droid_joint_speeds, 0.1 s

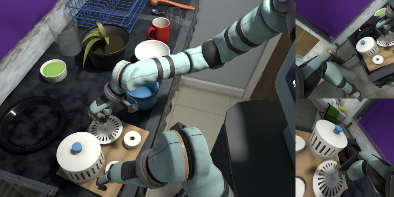R joints 24 23 -23 90 41 -75 36, 515 -172 81, 0 0 -100, 97 26 0, 1, tips 13 31 104, 18 40 104, 3 49 105. L joints 17 -5 -22 128 37 -140 71, 395 89 242, 0 0 -100, -100 0 0, 81, tips 13 10 103, 18 -89 104, 3 -89 105. Torso joints 327. Base. Camera 341 273 768, 4 -62 -78, -100 -5 0

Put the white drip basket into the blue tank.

[0.02, 0.02, 0.05, 0.14, 0.09, -0.20, 0.08, 1.00, 0.000, 0.000, 0.000, 0.000, 0.000, 0.000, 0.000, 0.000, 0.000, 0.00, 0.00, 0.00, 0.00, 0.00, 0.00, 0.00, 0.00, 0.000, 0.000, 0.000, 0.000, 0.000, 0.000, 0.000, 0.000, 0.000, 0.000, 0.000, 0.000, 0.00]
